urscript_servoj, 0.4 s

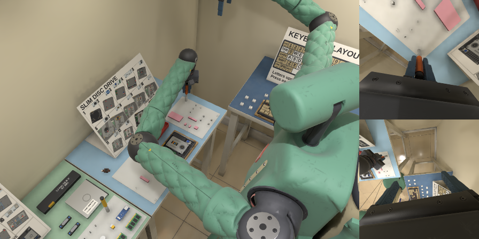R joints -27 88 54 105 95 -116 14, 543 -718 1225, 0 0 -100, 0 -100 0, 110. L joints 71 -17 -83 74 -112 97 22, 607 -451 882, 1 2 -100, 91 41 1, 17. Torso joints 671. Camera 174 535 1978, 27 -57 -78, -90 -44 0
servoj([-0.4715, 1.5292, 0.9413, 1.8323, 1.6527, -2.0294, 0.2519]) # right
rq_move(0) # right
servoj([1.2317, -0.2946, -1.4510, 1.2889, -1.9593, 1.6902, 0.3916]) # left
rq_move(216) # left
set_torso([0.671])

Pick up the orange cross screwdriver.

servoj([-0.4710, 1.5290, 0.9418, 1.8333, 1.6529, -2.0301, 0.2528]) # right
servoj([1.2520, -0.2932, -1.4353, 1.3045, -1.9452, 1.7097, 0.4013]) # left
rq_move(223) # left
